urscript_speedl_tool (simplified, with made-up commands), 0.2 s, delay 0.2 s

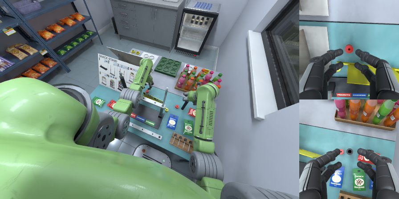R 290 609 371, 9 90 42, 98 0 -21, 39, tips 19 -28 147, 18 28 146, -18 28 146, -18 -27 146. L -23 728 576, 0 100 0, 91 0 -41, 28, tips 18 22 147, 18 -22 146, -18 -22 147, -18 22 147. Base. Camera 819, 0 86 51, 100 0 0

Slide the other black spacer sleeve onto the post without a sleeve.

right: speedl(in_tool([0.001, 0.000, 0.002, 0.00, 0.00, 0.00]), a=5)
right: rq_move(175)
right: set_thumb([0.000, 0.000, 0.000])
right: set_index([0.000, 0.000, 0.000])
right: set_middle([0.000, 0.000, 0.000])
right: set_ring([0.000, 0.000, 0.000])
left: speedl(in_tool([-0.002, 0.001, 0.002, 0.00, 0.00, 0.00]), a=5)
left: rq_move(199)
left: set_thumb([0.000, 0.000, 0.000])
left: set_index([0.000, 0.000, 0.000])
left: set_middle([0.000, 0.000, 0.000])
left: set_ring([0.000, 0.000, 0.000])
set_base([0.000, 0.000, 0.00])
